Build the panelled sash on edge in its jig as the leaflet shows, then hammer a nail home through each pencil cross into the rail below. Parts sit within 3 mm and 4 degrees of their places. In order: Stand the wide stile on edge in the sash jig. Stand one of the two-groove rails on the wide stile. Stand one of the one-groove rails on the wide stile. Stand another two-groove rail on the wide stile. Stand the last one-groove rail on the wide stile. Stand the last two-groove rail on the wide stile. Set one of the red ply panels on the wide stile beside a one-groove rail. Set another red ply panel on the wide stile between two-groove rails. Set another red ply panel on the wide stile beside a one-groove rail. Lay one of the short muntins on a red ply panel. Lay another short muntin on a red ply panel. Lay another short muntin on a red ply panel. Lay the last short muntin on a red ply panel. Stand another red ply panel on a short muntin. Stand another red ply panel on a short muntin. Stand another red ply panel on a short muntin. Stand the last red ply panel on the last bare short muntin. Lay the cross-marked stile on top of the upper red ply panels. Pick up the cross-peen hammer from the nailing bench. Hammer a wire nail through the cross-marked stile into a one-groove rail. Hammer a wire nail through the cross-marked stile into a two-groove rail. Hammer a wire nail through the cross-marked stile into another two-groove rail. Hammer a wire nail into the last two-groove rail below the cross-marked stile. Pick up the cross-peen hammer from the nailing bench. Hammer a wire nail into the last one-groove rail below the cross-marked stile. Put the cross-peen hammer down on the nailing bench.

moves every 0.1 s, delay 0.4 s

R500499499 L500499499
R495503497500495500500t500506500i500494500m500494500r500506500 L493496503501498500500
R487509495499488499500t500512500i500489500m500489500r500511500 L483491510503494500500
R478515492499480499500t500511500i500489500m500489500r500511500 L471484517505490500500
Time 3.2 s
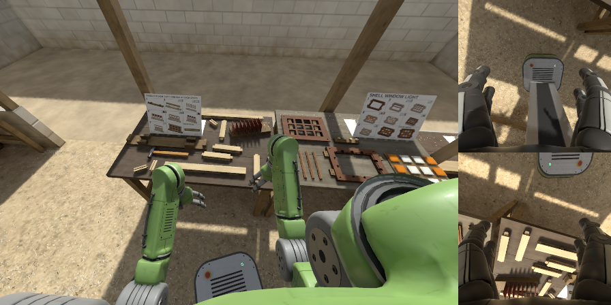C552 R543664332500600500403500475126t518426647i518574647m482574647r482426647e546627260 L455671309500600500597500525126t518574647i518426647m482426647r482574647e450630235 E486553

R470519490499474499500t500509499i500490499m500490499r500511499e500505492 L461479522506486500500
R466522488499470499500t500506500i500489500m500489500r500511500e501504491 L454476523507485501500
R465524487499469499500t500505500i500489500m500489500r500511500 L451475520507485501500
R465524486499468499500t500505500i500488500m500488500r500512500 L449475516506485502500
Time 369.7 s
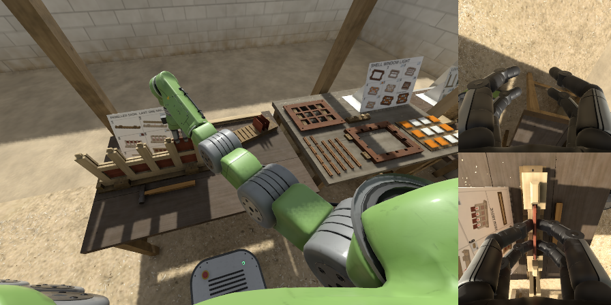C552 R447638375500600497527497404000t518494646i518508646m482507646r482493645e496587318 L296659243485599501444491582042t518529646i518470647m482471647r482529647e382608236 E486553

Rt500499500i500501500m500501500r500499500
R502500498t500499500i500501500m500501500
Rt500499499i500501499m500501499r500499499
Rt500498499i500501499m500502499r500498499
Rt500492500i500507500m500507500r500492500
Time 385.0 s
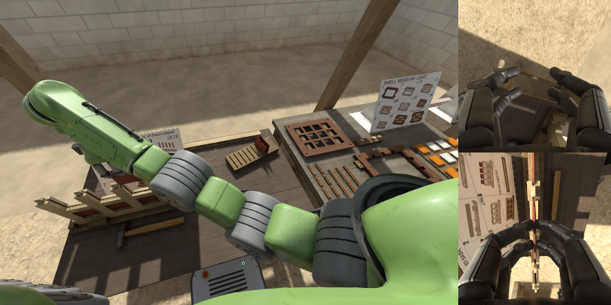C552 R412617320500600499525499403000t518493645i518507646m482507646r482493645e479576289 L296660243485599501444491582042t518529646i518470647m482471647r482529647e382610237 E486553

hold
hold
R502499500
hold
hold
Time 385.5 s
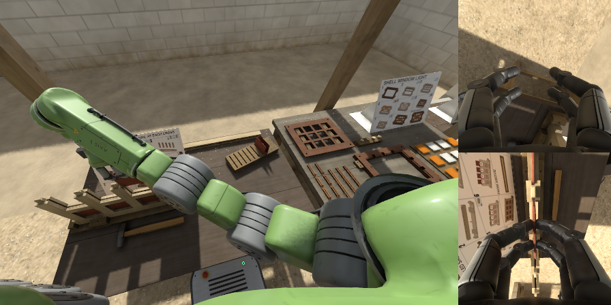C552 R412619320500600499525499403000t518493645i518507646m482507646r482493646e479578289 L296660243485599501444491582042t518529646i518470647m482471647r482529647e383610237 E486553

hold
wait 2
R503511499
R503523499
R503531500
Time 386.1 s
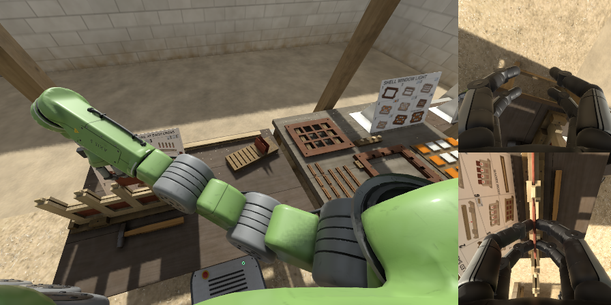C552 R412619320500600499525499403000t518493645i518507646m482507646r482493646e479578289 L296660243485599501444491582042t518529646i518470647m482471647r482529647e383610237 E486553

R501530500
R502526500
R502520499
R502514499
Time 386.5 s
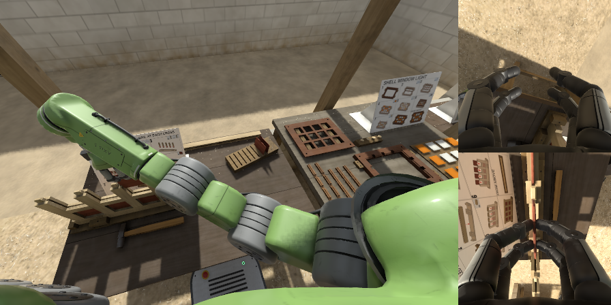C552 R412626320500600499525499403000t518493645i518507646m482507646r482493646e480584289 L296660243485599501444491582042t518529646i518470647m482471647r482529647e382610237 E486553

R502511499
R502507499
hold
hold
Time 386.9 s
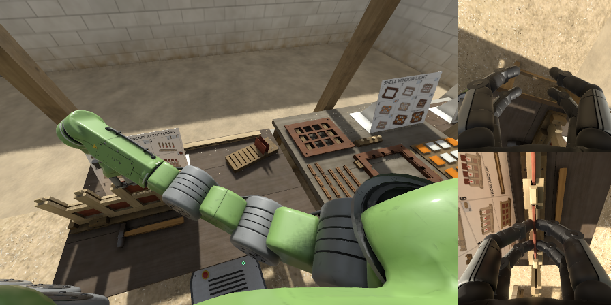C552 R412636321500600499525499403000t518493645i518507646m482507646r482493646e481590289 L296660243485599501444491582042t518529646i518470647m482471647r482529647e383610237 E486553

hold
hold
R502499499
hold
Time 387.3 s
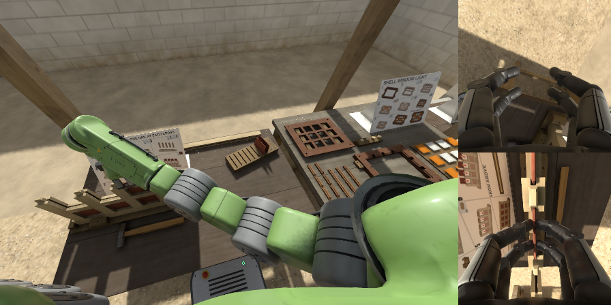C552 R412638321500600499525499403000t518493645i518507646m482507646r482493645e480591289 L296660243485599501444491582042t518529646i518470647m482471647r482529647e382610237 E486553

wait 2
Rt500518490i500471482m500473484r500527484
Rt500503499i500494498m500495498r500505498
Rt500499500i500501500m500501500r500499500
Rt500499500i500501500m500501500r500499500
Rt500499500i500501500m500501500r500499500
Rt500498499i500502499m500502499r500499499
